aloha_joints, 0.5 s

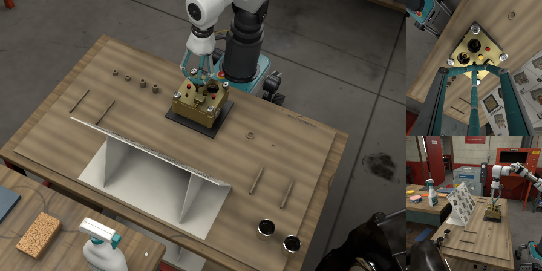R joints 137 8 -96 86 120 -91 61, 615 100 164, 0 0 -100, 96 27 0, 0, tips 0 -4 200, 5 3 200, -5 4 200. Torso joints 154. Base. Camera 1451 535 1250, -51 -24 -83, -51 86 7
[2.385, 0.137, -1.669, 1.494, 2.095, -1.593, 1.066, 0.00, 0.000, -0.004, 0.200, 0.005, 0.003, 0.200, -0.005, 0.004, 0.200, 0.154, 0.000, 0.000, 0.000]

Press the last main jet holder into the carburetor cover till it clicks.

[2.356, 0.144, -1.685, 1.529, 2.068, -1.560, 1.082, 0.07, 0.000, 0.011, 0.194, -0.013, -0.007, 0.191, 0.010, -0.006, 0.192, 0.154, 0.000, 0.000, 0.000]
